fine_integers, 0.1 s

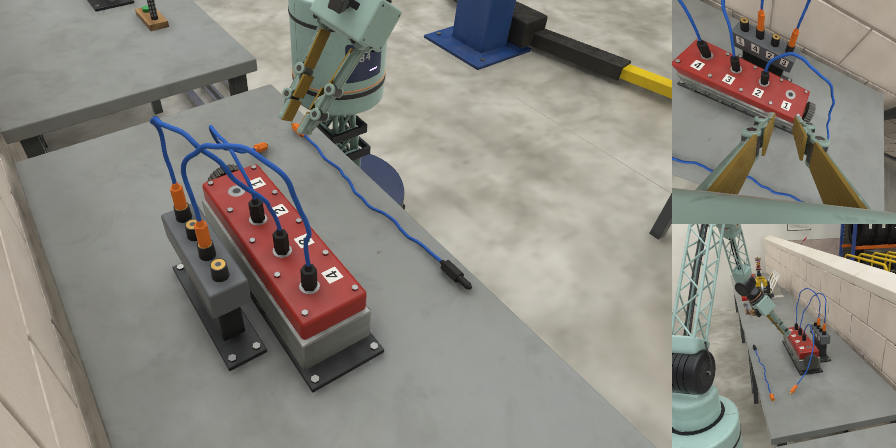R 569 -446 243, 0 -58 -82, -96 -24 17, 36. Camera 1327 -845 798, -61 38 -70, 53 85 0
56919,-44575,24297,20883,-15496,4896,3617

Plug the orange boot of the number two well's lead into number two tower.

51905,-44829,23298,22124,-15373,3056,3617
